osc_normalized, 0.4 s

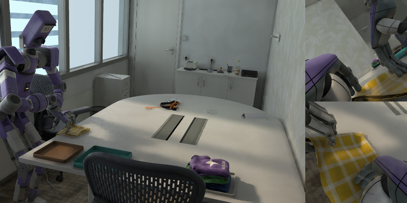R 340 -61 25, -19 -8 -98, 90 38 -21, 67, tips 15 6 124, 22 88 125, 4 88 125, -12 89 122. L 346 64 29, 72 -19 -67, -64 17 -75, 22, tips 15 -28 124, 21 -64 125, 4 -65 125, -13 -63 122. Base. Camera 1461 -1782 782, -26 93 -26, 96 28 6

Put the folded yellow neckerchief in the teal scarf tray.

[0.000, 0.000, 0.000, 0.000, 0.000, 0.000, -0.42, 0.000, 0.000, 0.000, 0.000, 0.000, 0.000, 0.000, 0.000, 0.000, 0.000, 0.000, 0.000, -0.013, 0.009, -0.021, 0.015, 0.044, 0.000, 0.73, -0.001, -0.009, 0.005, 0.000, 0.011, 0.003, 0.001, 0.019, 0.005, 0.000, 0.000, 0.001, 0.000, 0.000, 0.000]
